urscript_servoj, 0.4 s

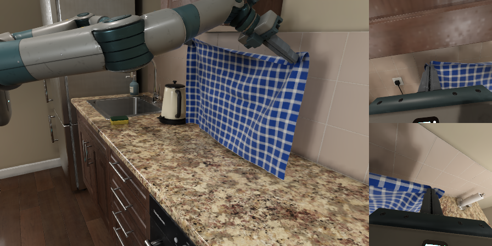R joints 105 50 -85 64 -127 62 18, 882 -598 1342, 78 -36 -51, -19 -91 36, 2. L joints 111 6 -102 83 -154 72 95, 867 -57 1373, 99 0 -11, 0 -100 0, 2. Torso joints 770. Camera 174 -1052 1373, 54 78 -32, 83 -56 4
servoj([1.8394, 0.8797, -1.4912, 1.1198, -2.2106, 1.0831, 0.3129]) # right
rq_move(252) # right
servoj([1.9331, 0.1133, -1.7840, 1.4418, -2.6835, 1.2621, 1.6566]) # left
rq_move(251) # left
set_torso([0.770])

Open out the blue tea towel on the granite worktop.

servoj([1.7976, 0.8250, -1.4935, 1.0330, -2.2856, 0.9742, 0.3428]) # right
rq_move(255) # right
servoj([1.9011, 0.0890, -1.8032, 1.3315, -2.7480, 1.1811, 1.6632]) # left
rq_move(255) # left
